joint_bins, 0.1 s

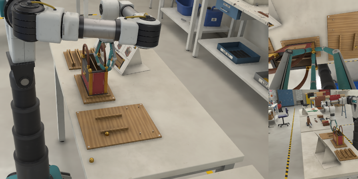R joints 87 23 -95 106 -95 85 37, 398 30 160, 0 0 -100, -70 -72 0, 13, tips 0 -12 199, 13 6 199, -11 7 198. Torso joints 480. Base. Camera -138 -1256 909, 41 75 -53, 90 -43 8

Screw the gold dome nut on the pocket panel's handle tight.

127 128 130 128 127 129 169 0 128 128 128 128 128 128 128 128 128 128 128 128 128
